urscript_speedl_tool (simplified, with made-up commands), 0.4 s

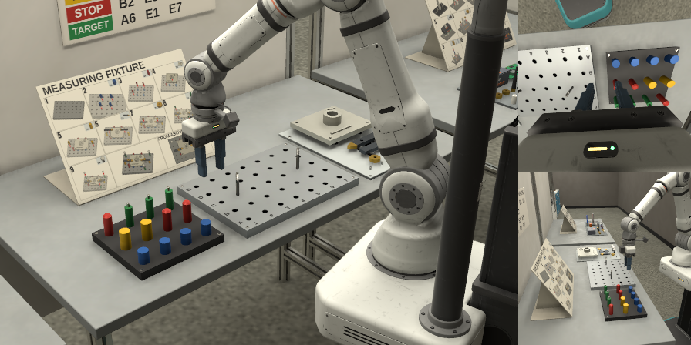R -108 779 1447, 2 100 0, -75 1 -67, 38. Camera 949, 0 48 88, 100 0 0

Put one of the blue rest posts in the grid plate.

speedl(in_tool([-0.005, 0.011, 0.007, -0.01, -0.01, 0.02]), a=5)
rq_move(166)
